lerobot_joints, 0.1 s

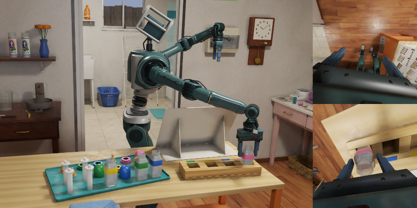R joints 76 59 -89 36 -85 77 60, 484 -617 90, 0 0 -100, -99 -12 0, 68. L joints 114 30 -81 74 -74 115 -131, 494 176 447, 0 0 -100, 0 -100 0, 110. Torso joints 481. Base. Camera -48 -2035 689, 6 97 -25, 100 -6 3
{"right_j1.pos": 75.9, "right_j2.pos": 58.7, "right_j3.pos": -89.2, "right_j4.pos": 36.1, "right_j5.pos": -85.3, "right_j6.pos": 77.4, "right_j7.pos": 59.8, "right_grip.pos": 62, "left_j1.pos": 114.3, "left_j2.pos": 29.9, "left_j3.pos": -81.5, "left_j4.pos": 73.7, "left_j5.pos": -74.1, "left_j6.pos": 115.2, "left_j7.pos": -131.0, "left_grip.pos": 100, "t1.pos": 480.5, "forward.pos": 0.0, "left.pos": 0.0, "turn_left.pos": 0.0}

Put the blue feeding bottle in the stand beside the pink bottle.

{"right_j1.pos": 76.3, "right_j2.pos": 59.0, "right_j3.pos": -89.2, "right_j4.pos": 36.7, "right_j5.pos": -85.5, "right_j6.pos": 77.8, "right_j7.pos": 60.2, "right_grip.pos": 62, "left_j1.pos": 114.3, "left_j2.pos": 29.9, "left_j3.pos": -81.4, "left_j4.pos": 73.7, "left_j5.pos": -74.1, "left_j6.pos": 115.1, "left_j7.pos": -131.0, "left_grip.pos": 100, "t1.pos": 480.6, "forward.pos": -0.2, "left.pos": 0.0, "turn_left.pos": 0.0}
